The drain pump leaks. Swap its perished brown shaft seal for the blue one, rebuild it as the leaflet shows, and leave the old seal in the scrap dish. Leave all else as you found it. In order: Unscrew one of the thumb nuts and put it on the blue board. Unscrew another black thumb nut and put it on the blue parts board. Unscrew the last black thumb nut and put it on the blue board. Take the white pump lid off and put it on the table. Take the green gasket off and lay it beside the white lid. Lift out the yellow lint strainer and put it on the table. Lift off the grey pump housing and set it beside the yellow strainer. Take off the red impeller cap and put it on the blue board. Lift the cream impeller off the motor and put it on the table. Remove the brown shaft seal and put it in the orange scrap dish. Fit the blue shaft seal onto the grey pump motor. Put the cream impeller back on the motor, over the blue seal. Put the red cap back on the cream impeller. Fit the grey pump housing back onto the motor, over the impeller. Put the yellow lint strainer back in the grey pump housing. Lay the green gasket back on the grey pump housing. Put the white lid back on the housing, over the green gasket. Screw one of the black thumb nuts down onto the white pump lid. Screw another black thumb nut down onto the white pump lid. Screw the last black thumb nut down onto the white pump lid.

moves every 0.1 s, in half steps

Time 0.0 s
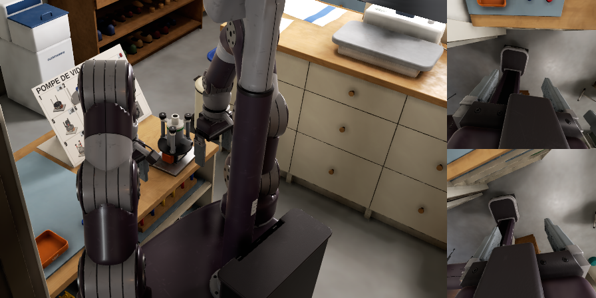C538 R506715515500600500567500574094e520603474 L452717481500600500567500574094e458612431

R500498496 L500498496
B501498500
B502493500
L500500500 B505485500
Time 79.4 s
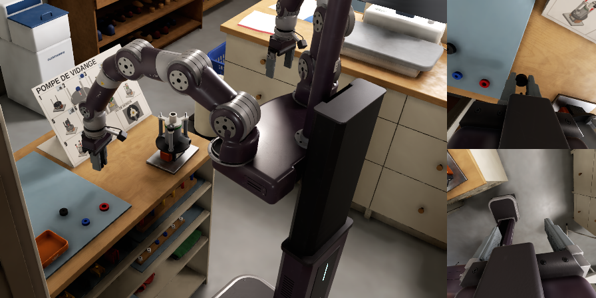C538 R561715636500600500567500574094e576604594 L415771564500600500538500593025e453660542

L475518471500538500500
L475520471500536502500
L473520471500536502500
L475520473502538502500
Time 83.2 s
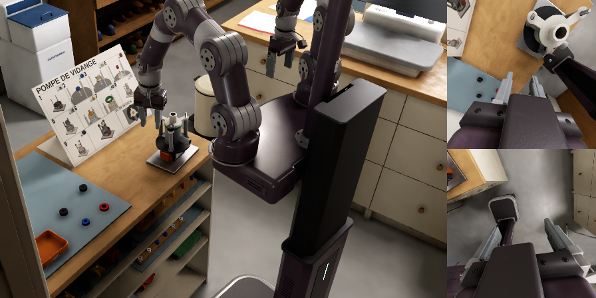C538 R562715636500600500567500574094e576604594 L458740583499600500598501479038e483628549

L584474544500526498500
L565486534500526498500
L544496521500524498500
L525516511500524498500
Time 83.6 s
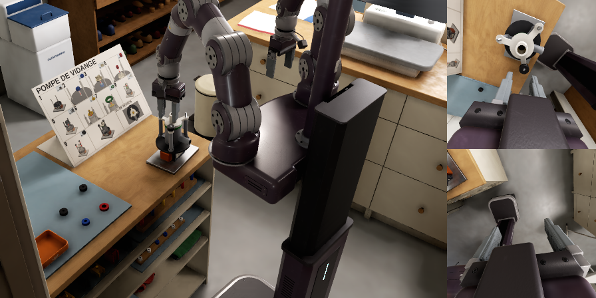C538 R562715636500600500567500574094e576604594 L470738590499600500592501462038e492626552

L514532504500524498500
L506530501500518498500
L502518500502510498500
L502508500502504500500
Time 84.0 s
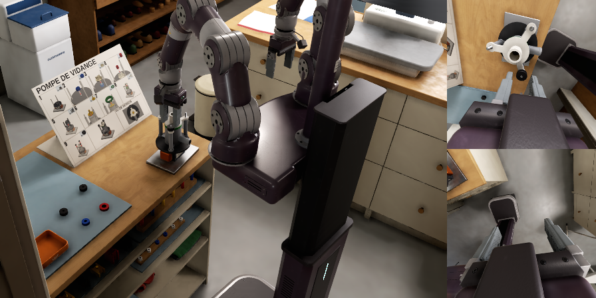C538 R561715636500600500567500574094e576604594 L471744590500600500588500452038e491630555

hold
hold
hold
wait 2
L498498496
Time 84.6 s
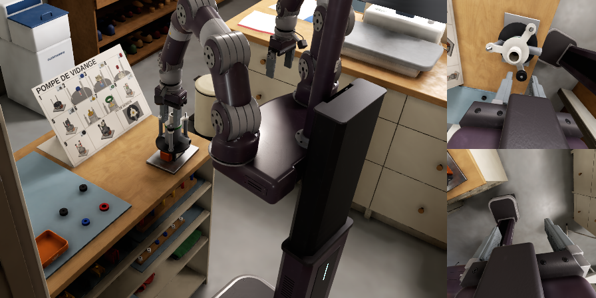C538 R562715636500600500567500574094e576604594 L471744591500600500588500452038e491630555

hold
hold
hold
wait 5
L502514496500514500500
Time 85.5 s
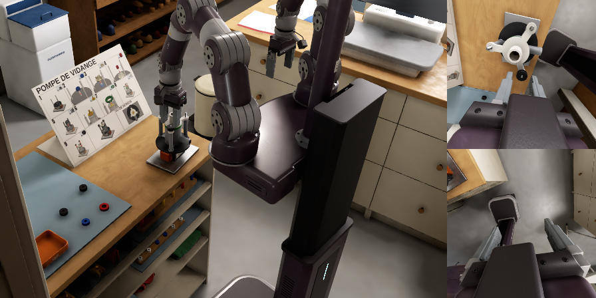C538 R562715636500600500567500574094e576604594 L470744590500600500587500451038e491630555

L503526494500526500500
L503526494500530500500
L502518496500528500500
L502508498500518500500
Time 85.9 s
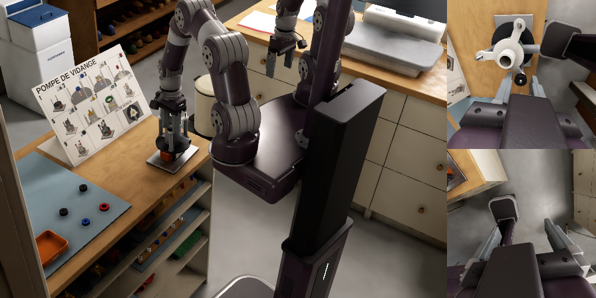C538 R561715636500600500567500574094e576604594 L471749590500600500575499434038e490633557

hold
hold
L500498496500500500462
hold
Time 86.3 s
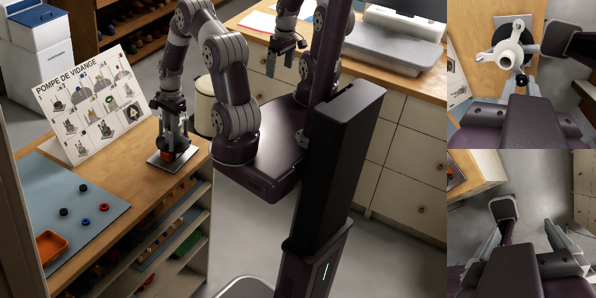C538 R562715636500600500567500574094e576604594 L471749590500600500574500433024e490633557

L502500496500500500500
hold
hold
hold
L502498496500454500500
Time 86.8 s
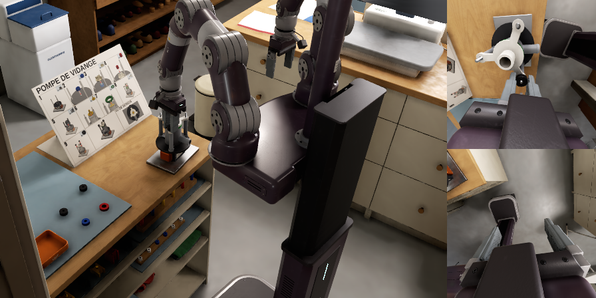C538 R561715636500600500567500574094e576604594 L471749590500600500574500433024e490633557

L502498498500408500500
L502498498500388500500
L502498498500386500500
L502498498500386500500
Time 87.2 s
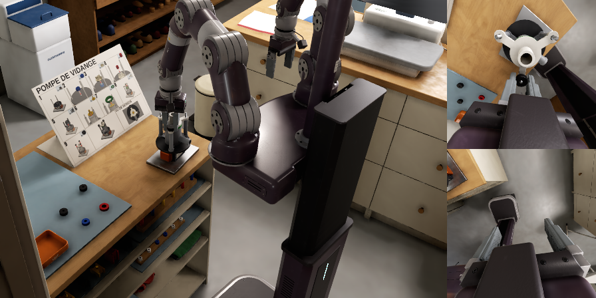C538 R561715636500600500567500574094e576604594 L471749590500600500600500500024e490633557

L502498498500386500500
L502498498500388500500
L502498498500388500500
L502498498500386500500
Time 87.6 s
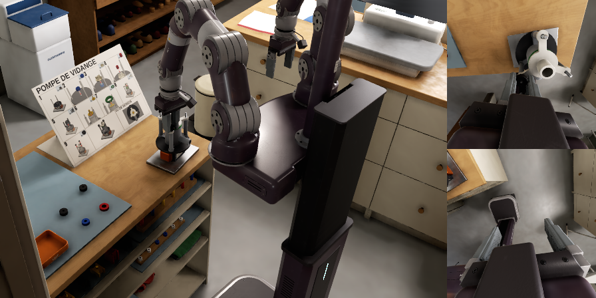C538 R561715636500600500567500574094e576604594 L471749590500600500574500567024e490633557

L502498498500386500500
L502498498500388500500
L502498498500388500500
L502498498500386500500
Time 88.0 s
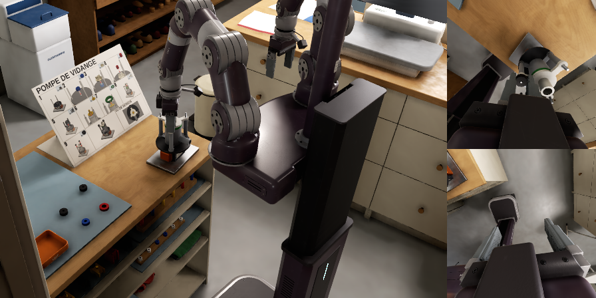C538 R561715636500600500567500574094e576604594 L471749590500600500501500600024e490633557

L502498498500386500500
L502498498500388500500
L502498498500388500500
L502498498500386500500
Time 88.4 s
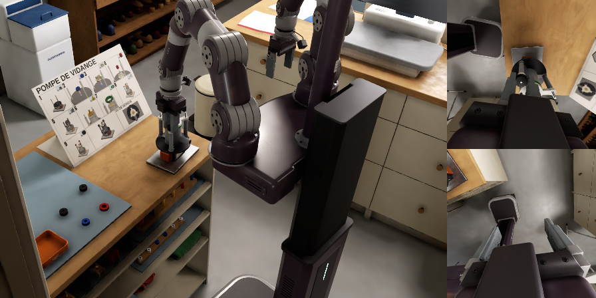C538 R561715636500600500567500574094e576604594 L471749590500600500427500568024e490633557

L502498498500386500500
L502498498500388500500
L502498498500394500515
L502498498500432500514
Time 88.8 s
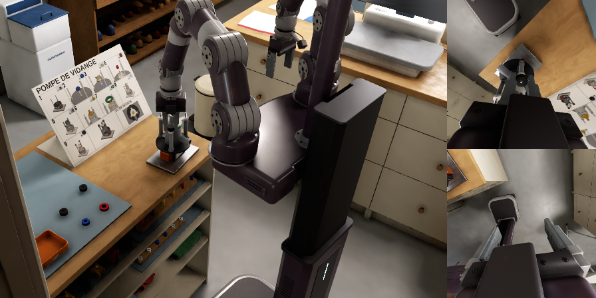C538 R561715636500600500567500574094e576604594 L471749590500600500402500483036e490633557

hold
hold
L500500498500508500500
L500500498500546500500
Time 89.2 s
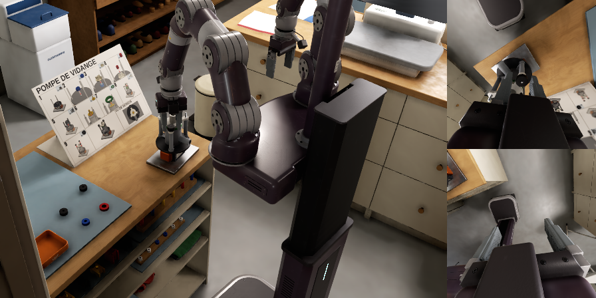C538 R562715636500600500567500574094e576604594 L471749590500600500404500472038e490633558

L500498498500588500500
L500496498500610500500
L502498498500612500500
L502498498500612498500
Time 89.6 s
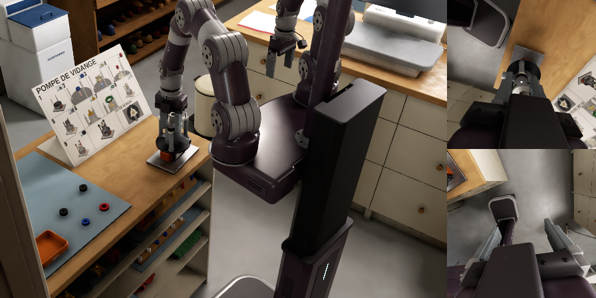C538 R562715636500600500567500574094e576604594 L471749590500600500410500544038e490633558

L500500496500612498500
L500500496502612500500
L500500498502612500500
L500498498500614500500
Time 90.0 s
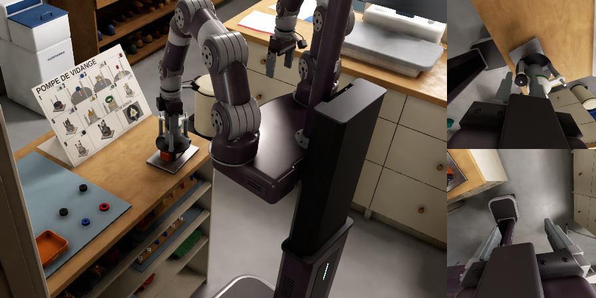C538 R561715636500600500567500574094e576604594 L471749590500600500462500592038e490633558

L502498498500614500500
L502498498500612500500
L500498496500612500500
L500498496500612500500
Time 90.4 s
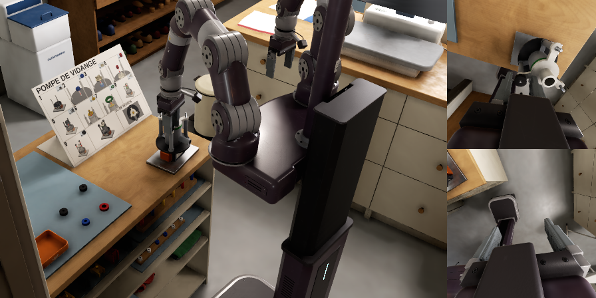C538 R562715636500600500567500574094e576604594 L471749590500600500543500590038e490633558

L500498498500612500500
L500498498500612500500
L500498498500612500500
L500496496500614500500
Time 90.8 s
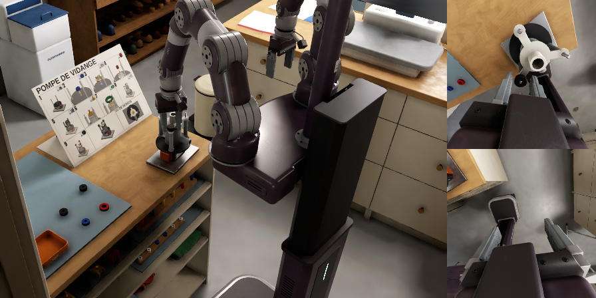C538 R562715636500600500567500574094e576604594 L471749590500600500598500520038e490633558

L500496496500614500500
L502498498502612500500
L502500498502612500500
L500500496500612502500
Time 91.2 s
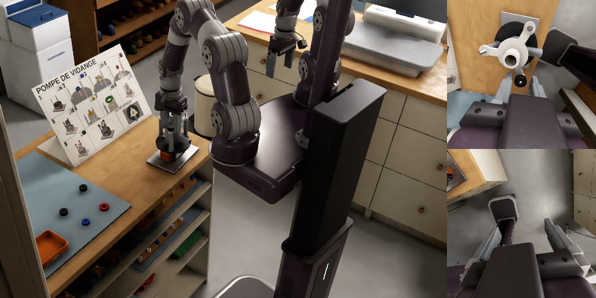C538 R562715636500600500567500574094e576604594 L471749590501600500586500449038e490633557

L500498496500612502500
L502498498500612500500
L502498498500612500500
L500500498500614500500
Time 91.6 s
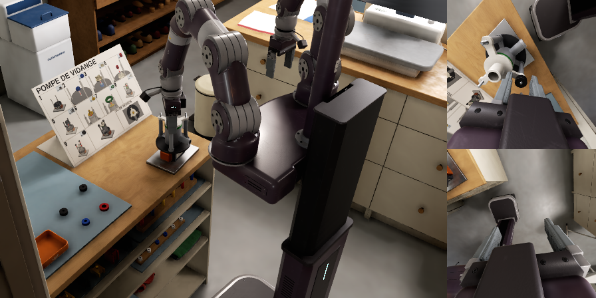C538 R562715636500600500567500574094e576604594 L471749590500600500521500402038e490633558

L500498498500614500500
L500498498502612500500
L502498498502604500500
L502500496500566500500
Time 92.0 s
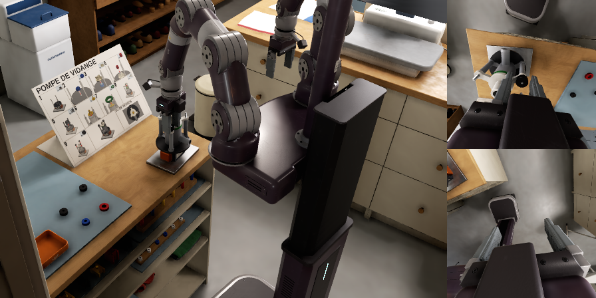C538 R562715636500600500567500574094e576604594 L471749590500600500442500418038e490633558

hold
L500498498500504500500
L500498498500500500462
hold
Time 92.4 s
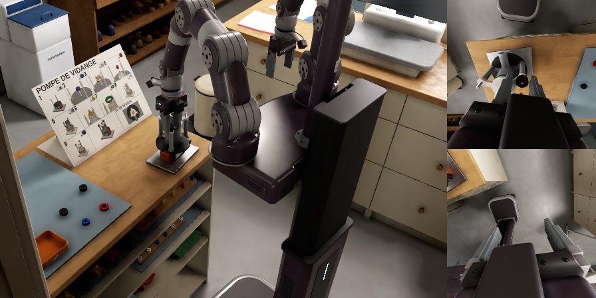C538 R561715636500600500567500574094e576604594 L471749590500600499427499432025e490633558

hold
hold
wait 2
L500498500502454500500
L500496500502408500500
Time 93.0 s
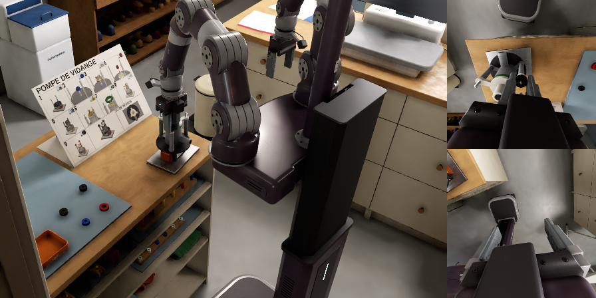C538 R561715636500600500567500574094e576604594 L471749590500600499430500429024e490633558

L500496500502388500500
L498496500502388500500
L498496500502388500500
L498496498500388500500
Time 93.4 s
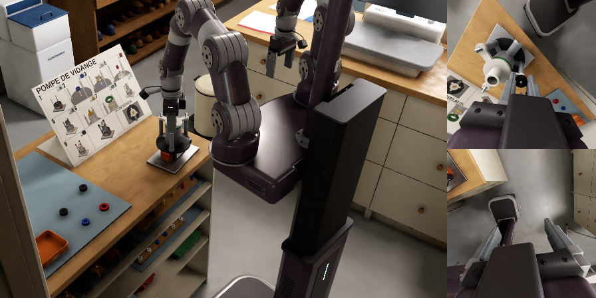C538 R562715636500600500567500574094e576604594 L471749590501600500513499401024e490633558

L498496500500386502500
L498496500500386502500
L498498500500388500500
L498496498500388500500
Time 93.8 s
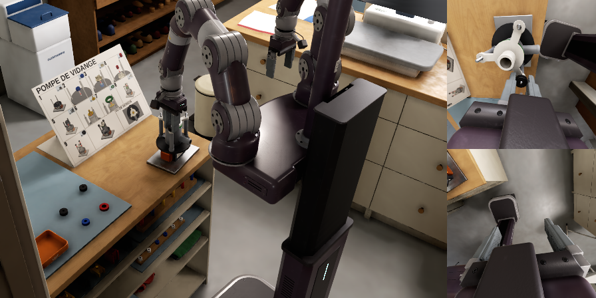C538 R562715636500600500567500574094e576604594 L471749590500600500582499443024e490633558

L498496498500388500500
L498496498500386500500
L498496498500386500500
L498496498500388502500
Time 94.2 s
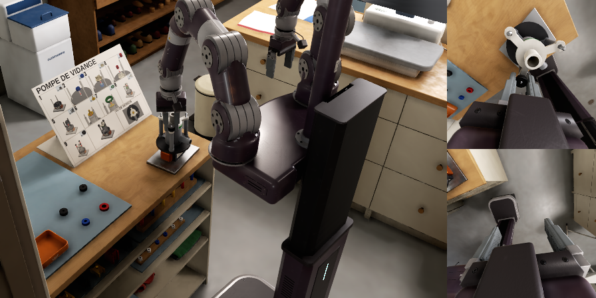C538 R562715636500600500567500574094e576604594 L471749590501600500597499522024e489633558

L498496498500388502500
L500496498500388500500
L500496498500388500500
L500496498500388500500
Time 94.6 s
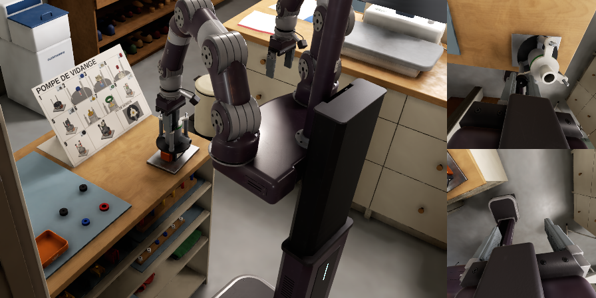C538 R561715636500600500567500574094e576604594 L471749590500600500550500587024e489633558

L500496498500386500500
L500496498498386500500
L500496498498388500500
L502496498500388500500
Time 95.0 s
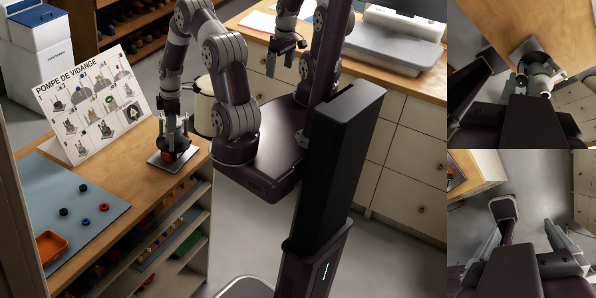C538 R562715636500600500567500574094e576604594 L471749590500600500479500598024e489633558

L502496498500388500500
L502496500500388500500
L502496500500386500500
L502496500500386500500
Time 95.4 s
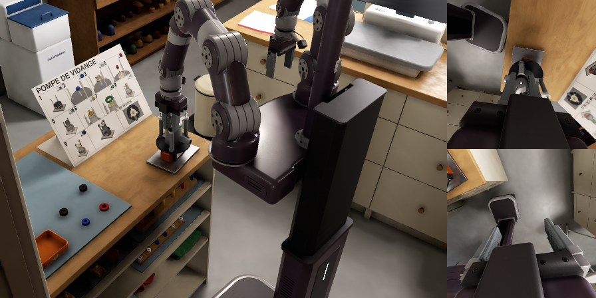C538 R561715636500600500567500574094e576604594 L471749590500600500409500542024e489633558

L502496500500388500500
L500496500500396500515
L500496500500432500514
hold
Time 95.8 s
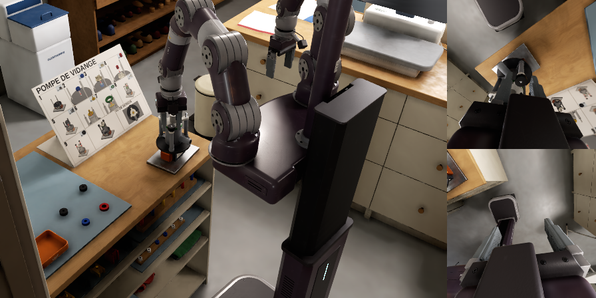C538 R562715636500600500567500574094e576604594 L471749590500600500404500473038e490632558

hold
L500498498500508500500
L502498496500546500500
L502500496500588500500
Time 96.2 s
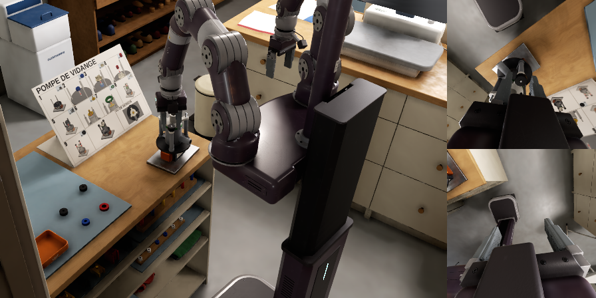C538 R561715636500600500567500574094e576604594 L471749590500600500401500485038e490632558

L500500496500610500500
L500500498500612500500
L500498498500612500500
L500498496500614500500
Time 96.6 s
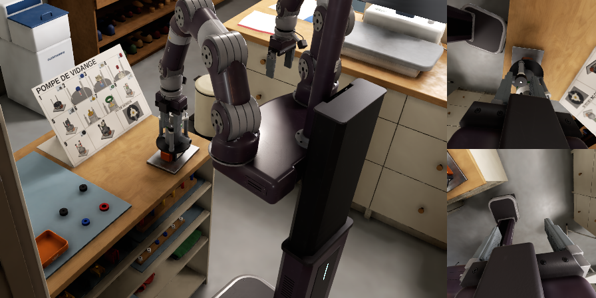C538 R562715636500600500567500574094e576604594 L471749590500600500421500561038e490633558

L500498496500614500500
Re500498500 L500500498500612500500e503506494
L502500498500612498500
L502498496500612498500
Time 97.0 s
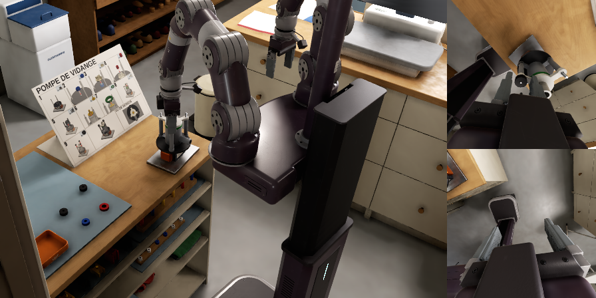C538 R562715636500600500567500574094e576604594 L471749590500600500492500600038e490633557

L500498496500612500500
L500498498500612500500
L502498498500612500500
L502498498500612500500
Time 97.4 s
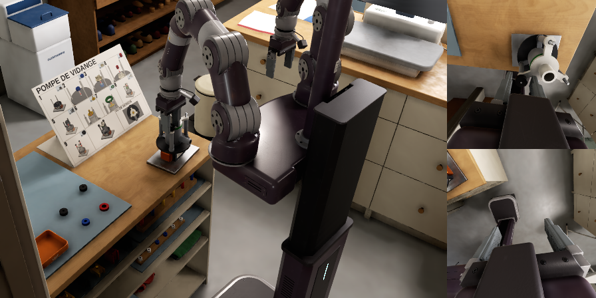C538 R561715636500600500567500574094e576604594 L471749590500600500568500573038e490633557

L502498498500614500500
L500498498500614500500
L498500498500612500500
L498500498500612500500
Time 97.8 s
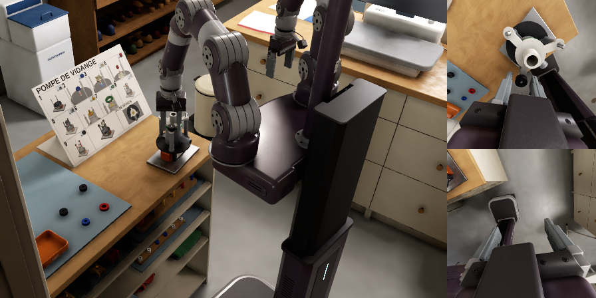C538 R562715636500600500567500574094e576604594 L471749590500600500600500509038e490633557

L500498498502612500500
L502496498502612500500
L502498496500612500500
L500498498500614500500
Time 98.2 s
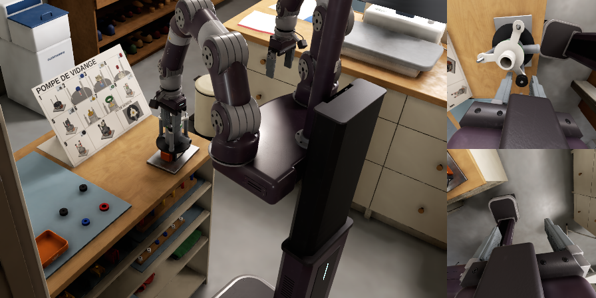C538 R562715636500600500567500574094e576604594 L471749590500600500567500426038e490633557

L500500498500614500500
L500498498500612500500
L502498498502612500500
L502498498502612500500
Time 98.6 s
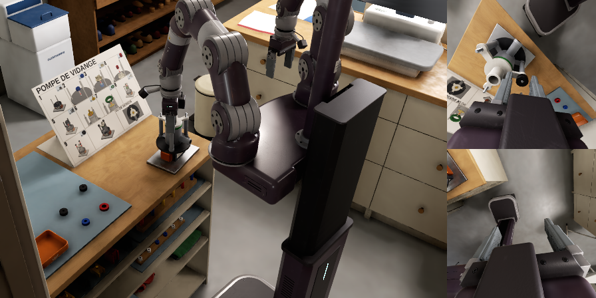C538 R561715636500600500567500574094e576604594 L471749591501600500490500401038e490633557

L500498496500612500500
L500498496500604500500
L500498498502566500500
L500498498502526500500
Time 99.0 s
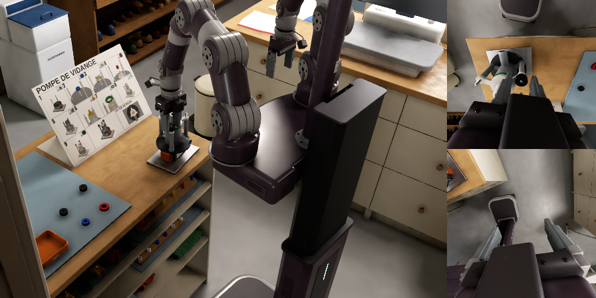C538 R562715636500600500567500574094e576604594 L471749590500600500428500430038e490633557

hold
L500498498500498500462
hold
hold
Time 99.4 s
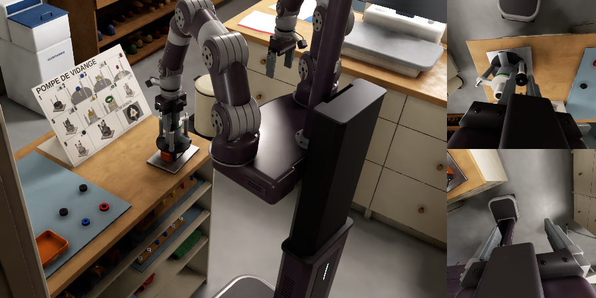C538 R562715636500600500567500574094e576604594 L471749590500600500427500431025e490633557

L502498498
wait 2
L500498498500454500500
L500498496500408500500
L500500496500390500500
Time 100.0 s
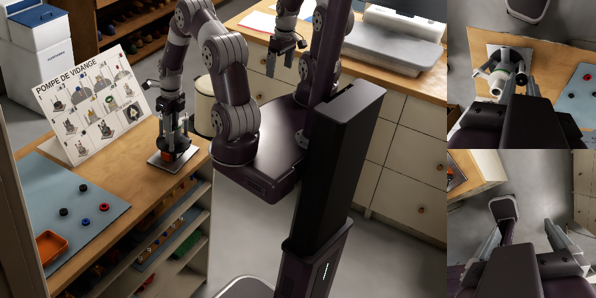C538 R561715636500600500567500574094e576604594 L471749590500600500445500417024e490633557

L500500496500388500500
L501500494500388500500
L501500494500388500500
L503500494500386500500
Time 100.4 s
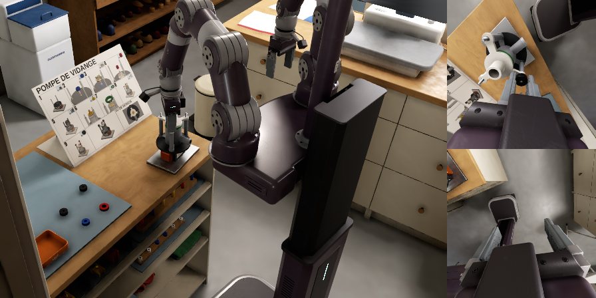C538 R562715636500600500567500574094e576604594 L471749590500600500533500406024e490633557

L503500494500386500500
L503500494500388500500
L503498494500388500500
L503498494500388500500
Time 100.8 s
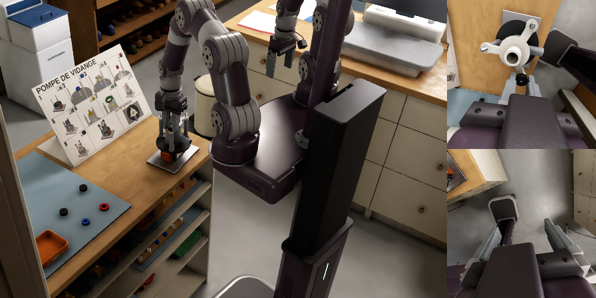C538 R562715636500600500567500574094e576604594 L471749590500600500592500461024e490633557

L503498494500388500500
L505498494500388500500
L505498494500388500500
L505500494500386500500
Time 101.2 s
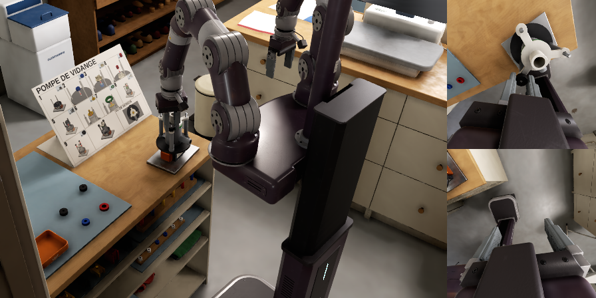C538 R561715636500600500567500574094e576604594 L471749590500600500595500532024e490632557

L504500496500386500500
L504500496500388498500
L504500496500388498500
L502500496500388498500
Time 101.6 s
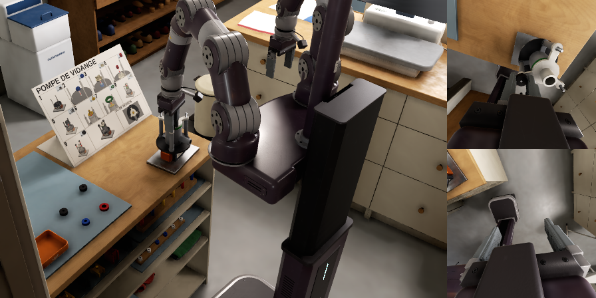C538 R562715636500600500567500574094e576604594 L472749590500600500540500592024e490632557

L502500496500388498500
L502500498500388498500
L502500498500386500500
L502500498500386500500
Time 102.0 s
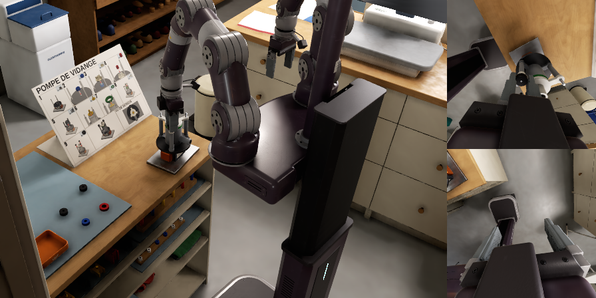C538 R562715636500600500567500574094e576604594 L472749590500600500460500592024e490633557

L502500498500388500500
L502500498500388500500
L500500498500386500500
L500500498500388500500
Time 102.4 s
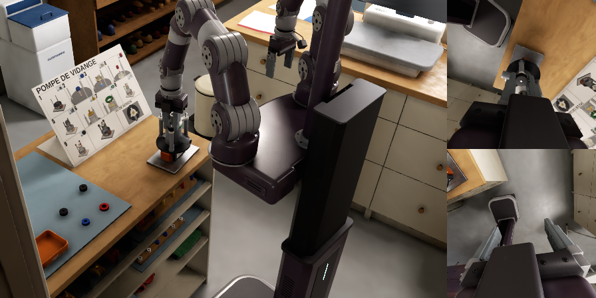C538 R561715636500600500567500574094e576604594 L471749591500600500402500522024e490633558

L500500498500396500514
L500500498500432500500
hold
hold
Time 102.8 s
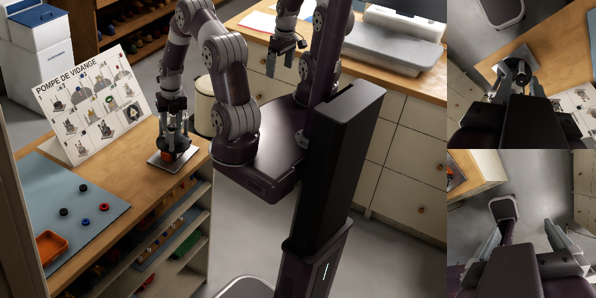C538 R562715636500600500567500574094e576604594 L471749591500600500404500472038e490633558

L500498498500508500500
L500498496500546500500
L500498496502588500500
L500498496502610500500
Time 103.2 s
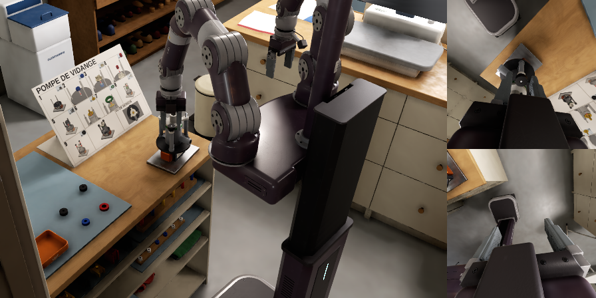C538 R562715636500600500567500574094e576604594 L471749590500600500400500504038e490633558

L502498496500612500500
L502498496500612500500
L502498498500612500500
L502498498500612500500
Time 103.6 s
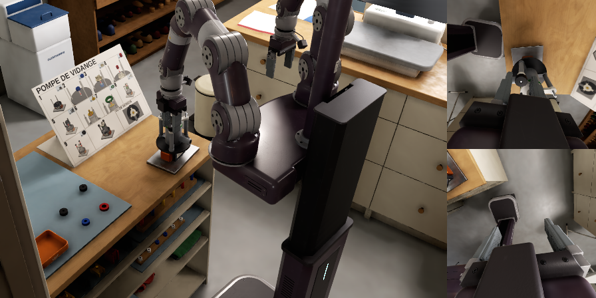C538 R562715636500600500567500574094e576604594 L471749590500600500435500576038e490633557

L500498498500614500500
L500498496500614500500
L500498496500612500500
L500498496500612500500
